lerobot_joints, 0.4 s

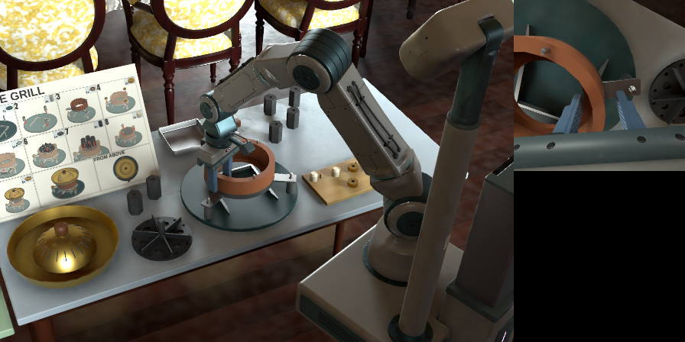R joints -39 30 -29 111 20 44 -11, 509 124 92, -1 -1 -100, -17 99 -1, 44. Torso joints 482. Base. Camera -508 1067 1259, 53 -56 -63, -71 -71 3
{"j1.pos": -38.6, "j2.pos": 30.0, "j3.pos": -28.8, "j4.pos": 111.3, "j5.pos": 19.7, "j6.pos": 44.0, "j7.pos": -10.9, "grip.pos": 40, "t1.pos": 481.6, "forward.pos": 0.0, "left.pos": 0.0, "turn_left.pos": 0.0}

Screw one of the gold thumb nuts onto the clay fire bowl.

{"j1.pos": -38.8, "j2.pos": 22.2, "j3.pos": -30.9, "j4.pos": 112.2, "j5.pos": 14.1, "j6.pos": 49.9, "j7.pos": -12.7, "grip.pos": 40, "t1.pos": 481.5, "forward.pos": 0.0, "left.pos": 0.0, "turn_left.pos": 0.0}
